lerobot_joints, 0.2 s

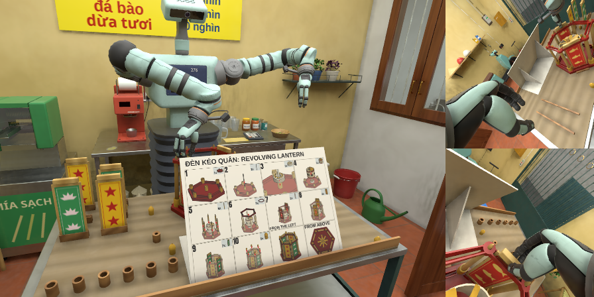R joints 97 31 -100 86 -144 117 -80, 507 -123 220, 2 -5 -100, 43 -90 5, 7, tips 13 27 104, 18 47 105, 3 47 105. L joints 36 104 -29 114 124 -61 13, 410 367 350, 0 0 -100, -87 50 0, 29, tips 12 -19 104, 17 -60 106, 3 -60 105. Torso joints 454. Base. Camera 1237 -321 510, -87 38 -33, 39 92 3
{"right_j1.pos": 96.7, "right_j2.pos": 31.4, "right_j3.pos": -100.4, "right_j4.pos": 86.2, "right_j5.pos": -143.9, "right_j6.pos": 116.8, "right_j7.pos": -80.3, "right_grip.pos": 9, "right_thumb_x.pos": 13.2, "right_thumb_y.pos": 27.4, "right_thumb_z.pos": 104.0, "right_index_x.pos": 18.1, "right_index_y.pos": 47.0, "right_index_z.pos": 105.4, "right_middle_x.pos": 3.3, "right_middle_y.pos": 47.4, "right_middle_z.pos": 105.0, "left_j1.pos": 35.5, "left_j2.pos": 103.6, "left_j3.pos": -28.8, "left_j4.pos": 114.0, "left_j5.pos": 124.2, "left_j6.pos": -61.4, "left_j7.pos": 12.8, "left_grip.pos": 36, "left_thumb_x.pos": 12.2, "left_thumb_y.pos": -18.5, "left_thumb_z.pos": 104.3, "left_index_x.pos": 17.3, "left_index_y.pos": -60.3, "left_index_z.pos": 105.6, "left_middle_x.pos": 3.2, "left_middle_y.pos": -60.3, "left_middle_z.pos": 105.4, "t1.pos": 454.5, "forward.pos": 0.0, "left.pos": 0.0, "turn_left.pos": 0.0}

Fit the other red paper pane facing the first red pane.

{"right_j1.pos": 96.3, "right_j2.pos": 31.2, "right_j3.pos": -100.5, "right_j4.pos": 86.1, "right_j5.pos": -144.0, "right_j6.pos": 116.6, "right_j7.pos": -79.9, "right_grip.pos": 0, "right_thumb_x.pos": 13.8, "right_thumb_y.pos": 37.7, "right_thumb_z.pos": 100.9, "right_index_x.pos": 17.3, "right_index_y.pos": 39.3, "right_index_z.pos": 102.6, "right_middle_x.pos": 3.7, "right_middle_y.pos": 44.1, "right_middle_z.pos": 103.8, "left_j1.pos": 35.5, "left_j2.pos": 103.7, "left_j3.pos": -28.8, "left_j4.pos": 114.1, "left_j5.pos": 124.2, "left_j6.pos": -61.4, "left_j7.pos": 12.8, "left_grip.pos": 36, "left_thumb_x.pos": 12.3, "left_thumb_y.pos": -18.3, "left_thumb_z.pos": 104.3, "left_index_x.pos": 17.3, "left_index_y.pos": -60.4, "left_index_z.pos": 105.6, "left_middle_x.pos": 3.2, "left_middle_y.pos": -59.6, "left_middle_z.pos": 105.3, "t1.pos": 454.5, "forward.pos": 0.1, "left.pos": 0.0, "turn_left.pos": 0.0}
